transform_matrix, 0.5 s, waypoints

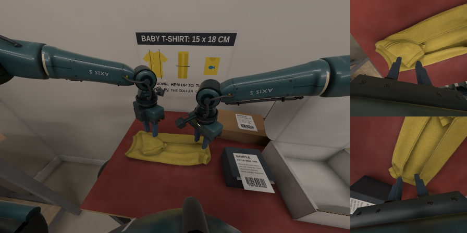R 417 -52 70, 5 -3 -100, 75 66 1, 30. L 431 144 93, -5 2 -100, -54 -84 1, 36. Base. Head 7 38. Camera 115 11 421, 78 9 -61, 12 -99 0
right matrix: -0.661 0.749 0.046 0.417 0.749 0.662 -0.031 -0.052 -0.054 0.014 -0.998 0.070; gripper: 0.030
left matrix: 0.842 -0.536 -0.055 0.431 -0.536 -0.844 0.017 0.144 -0.056 0.015 -0.998 0.093; gripper: 0.036
base: 0.000 0.000 0.000
head: 0.120 0.659

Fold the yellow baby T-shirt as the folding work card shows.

right matrix: -0.912 0.395 0.114 0.390 0.393 0.919 -0.036 -0.030 -0.119 0.012 -0.993 0.071; gripper: 0.033
left matrix: 0.978 -0.179 -0.112 0.475 -0.177 -0.984 0.021 0.133 -0.114 -0.001 -0.994 0.094; gripper: 0.033
